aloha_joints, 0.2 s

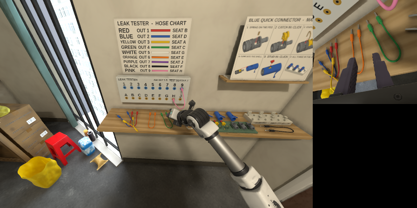R joints 88 70 -67 130 -107 67 52, 727 -117 975, 77 29 -57, -4 -87 -49, 27. Torso joints 553. Base. Camera 259 -5 1365, 84 -5 -54, -6 -100 0
[1.531, 1.219, -1.166, 2.263, -1.867, 1.169, 0.915, 0.24, 0.553, 0.000, 0.000, 0.000]

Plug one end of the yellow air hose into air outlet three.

[1.386, 1.376, -1.188, 2.302, -1.929, 1.242, 0.989, 0.24, 0.552, 0.000, 0.000, 0.000]
